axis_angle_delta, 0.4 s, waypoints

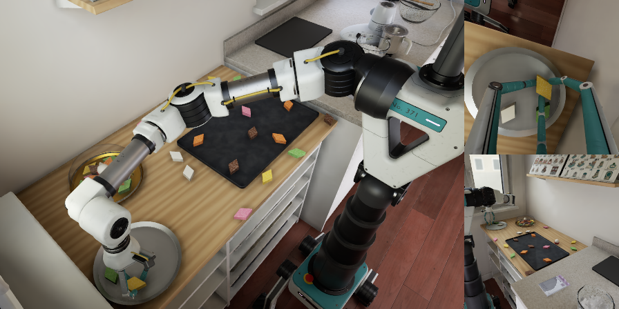R 647 -333 33, 5 4 -100, 98 -18 4, 33, tips 0 -19 199, 21 12 199, -22 13 199. Base. Camera 699 83 915, -48 -47 -74, -70 71 0

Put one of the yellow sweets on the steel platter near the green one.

position: 0.4 0.0 -1.0; rotation: -0.19 -0.98 0.06 0.3; gripper: 1.9; thumb: 0.0 0.1 -0.1; index: -0.6 -0.2 -0.1; middle: 0.6 -0.1 -0.1
base: 0.0 0.0 0.0
